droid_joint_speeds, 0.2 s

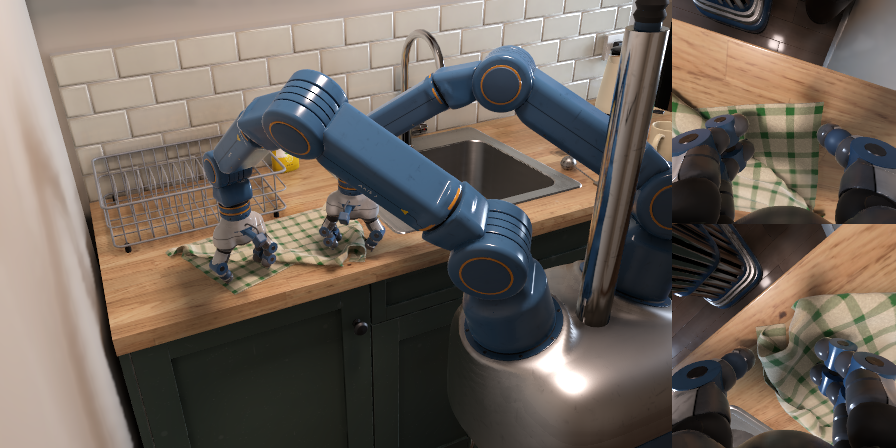R joints -52 65 -13 73 -2 54 -4, 428 225 953, 2 3 -100, 64 77 4, 54, tips 0 -39 116, 15 38 117, -15 38 118. L joints 47 31 20 91 -33 53 -82, 437 459 952, 1 -3 -100, -33 94 -3, 62, tips 0 43 116, 15 -42 117, -15 -41 118. Torso joints 192. Camera -603 672 1604, 81 -33 -48, -39 -92 -5

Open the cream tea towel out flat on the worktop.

[0.04, 0.08, 0.02, -0.01, -0.01, -0.06, -0.06, 0.52, 0.000, 0.000, 0.000, 0.000, 0.000, 0.000, 0.000, 0.000, 0.000, 0.01, 0.07, -0.02, 0.02, -0.04, -0.08, -0.01, 0.46, 0.000, 0.000, 0.000, 0.000, 0.000, 0.000, 0.000, 0.000, 0.000, 0.000]
